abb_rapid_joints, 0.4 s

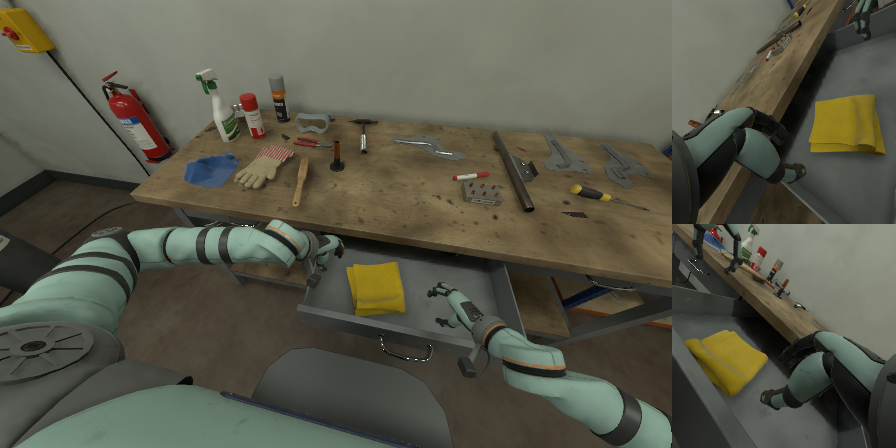R joints 5 66 -47 137 9 -46 83, 323 -174 157, 20 30 -93, 91 30 29, 46, tips 12 10 104, 18 68 106, 3 69 105. L joints 42 54 -61 130 51 -76 78, 375 93 191, 0 -9 -100, -87 50 -4, 40, tips 13 -13 104, 18 -66 105, 4 -66 105. Torso joints 324. Base. Head 12 48. Camera 95 16 702, 61 14 -78, 21 -98 -1
T_ROB_R: MoveAbsJ [4.7,66.0,-46.6,136.7,9.2,-46.1,82.8], vmax, fine, tool0;
T_ROB_R: g_MoveTo 45.9;
T_ROB_R: Set_thumb [12.4,9.9,104.5];
T_ROB_R: Set_index [17.9,68.1,105.7];
T_ROB_R: Set_middle [3.1,68.6,105.0];
T_ROB_L: MoveAbsJ [42.1,53.5,-60.8,130.2,51.2,-76.2,77.7], vmax, fine, tool0;
T_ROB_L: g_MoveTo 39.9;
T_ROB_L: Set_thumb [12.7,-13.2,104.1];
T_ROB_L: Set_index [17.6,-65.8,105.2];
T_ROB_L: Set_middle [3.8,-65.6,105.2];
Set_torso [324.3];
Set_base [0.0,0.0,0.0];
Set_head [12.1,48.1];

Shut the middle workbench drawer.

T_ROB_R: MoveAbsJ [-27.8,64.7,-26.2,137.1,-29.5,-17.9,85.0], vmax, fine, tool0;
T_ROB_R: Set_index [17.9,68.0,105.7];
T_ROB_R: Set_middle [3.0,68.6,105.0];
T_ROB_L: MoveAbsJ [42.1,53.5,-60.8,130.1,51.2,-76.2,77.7], vmax, fine, tool0;
T_ROB_L: Set_thumb [12.8,-13.1,104.1];
T_ROB_L: Set_index [17.5,-65.9,105.2];
T_ROB_L: Set_middle [3.8,-65.7,105.2];
Set_head [12.2,48.0];
